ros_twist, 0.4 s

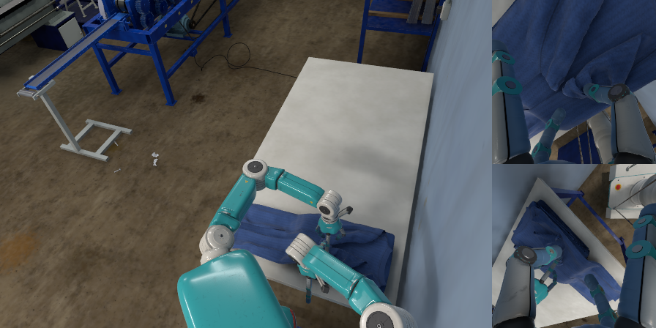R 298 77 317, 28 4 -96, -64 75 -16, 45, tips 0 -29 123, 93 0 111, 0 29 123, -96 0 109. L 462 243 158, 5 -6 -100, 75 -66 8, 37, tips 0 25 123, 93 0 111, 0 -25 123, -96 0 109. Base. Camera -13 -364 1425, 20 65 -74, 91 -40 -11

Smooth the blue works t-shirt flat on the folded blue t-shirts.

right_twist: {linear: {x: 0.000, y: 0.000, z: 0.000}, angular: {x: 0.00, y: 0.00, z: 0.00}}
right_gripper: {position: 0.045}
right_thumb: {thumb_x: 0.000, thumb_y: 0.000, thumb_z: 0.000}
right_index: {index_x: 0.000, index_y: 0.000, index_z: 0.000}
right_middle: {middle_x: 0.000, middle_y: 0.000, middle_z: 0.000}
right_ring: {ring_x: 0.000, ring_y: 0.000, ring_z: 0.000}
left_twist: {linear: {x: -0.001, y: -0.003, z: -0.022}, angular: {x: 0.00, y: 0.03, z: 0.29}}
left_gripper: {position: 0.027}
left_thumb: {thumb_x: 0.000, thumb_y: -0.007, thumb_z: -0.002}
left_index: {index_x: 0.000, index_y: 0.000, index_z: 0.000}
left_middle: {middle_x: 0.000, middle_y: 0.010, middle_z: -0.004}
left_ring: {ring_x: 0.000, ring_y: 0.000, ring_z: 0.000}
cmd_vel: {linear: {x: 0.000, y: 0.000}, angular: {z: 0.000}}
